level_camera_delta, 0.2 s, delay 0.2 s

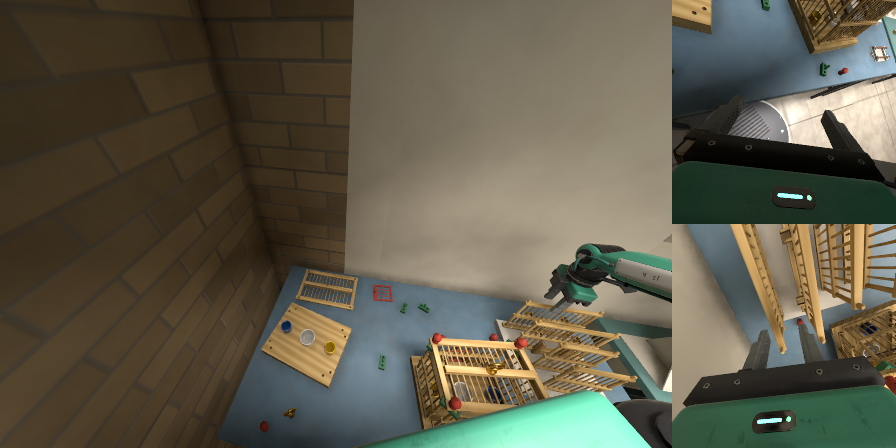R 691 653 384, 0 100 -2, -30 -2 -95, 40. L -28 724 -27, 60 69 41, 75 -32 -57, 110. Base. Head -10 40. Camera 892, 0 64 76, 100 0 0

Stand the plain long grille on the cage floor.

R549506499502487498500 L500500500 B500500500
